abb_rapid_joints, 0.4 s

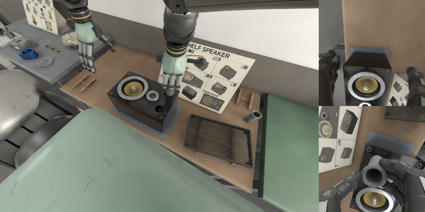R joints 128 -11 -100 91 -68 30 -8, 420 171 243, 11 6 -99, -90 -41 -13, 38, tips 0 -27 145, 23 22 146, 0 29 147, -23 22 146. L joints 8 132 -9 117 -69 37 -59, 362 494 263, -1 0 -100, 100 6 -1, 126, tips 0 76 145, 23 -74 147, 0 -74 147, -23 -74 146. Torso joints 656. Base. Camera 112 39 588, 45 27 -85, 52 -85 0
T_ROB_R: MoveAbsJ [128.4,-11.1,-100.4,91.1,-68.1,29.7,-8.0], vmax, fine, tool0;
T_ROB_R: g_MoveTo 38.3;
T_ROB_R: Set_thumb [0.0,-27.3,145.1];
T_ROB_R: Set_index [23.0,21.7,145.6];
T_ROB_R: Set_middle [0.0,28.7,146.8];
T_ROB_R: Set_ring [-23.0,21.7,145.8];
T_ROB_L: MoveAbsJ [7.8,132.5,-9.4,117.4,-69.0,37.1,-58.8], vmax, fine, tool0;
T_ROB_L: g_MoveTo 126.1;
T_ROB_L: Set_thumb [0.0,76.2,144.7];
T_ROB_L: Set_index [23.0,-73.9,147.0];
T_ROB_L: Set_middle [0.0,-74.4,146.8];
T_ROB_L: Set_ring [-23.0,-74.1,146.4];
Set_torso [656.2];
Set_base [0.0,0.0,0.0];

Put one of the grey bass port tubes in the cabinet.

T_ROB_R: MoveAbsJ [127.6,-12.0,-100.6,90.8,-67.6,28.8,-7.5], vmax, fine, tool0;
T_ROB_R: g_MoveTo 23.1;
T_ROB_R: Set_thumb [0.0,-22.2,143.8];
T_ROB_R: Set_index [23.0,21.8,145.5];
T_ROB_R: Set_middle [0.0,19.9,144.9];
T_ROB_R: Set_ring [-23.0,21.4,145.9];
T_ROB_L: Set_thumb [0.0,76.1,144.7];
T_ROB_L: Set_index [23.0,-74.5,147.0];
T_ROB_L: Set_middle [0.0,-74.3,146.9];
T_ROB_L: Set_ring [-23.0,-74.2,146.2];
Set_base [0.1,0.1,0.0];
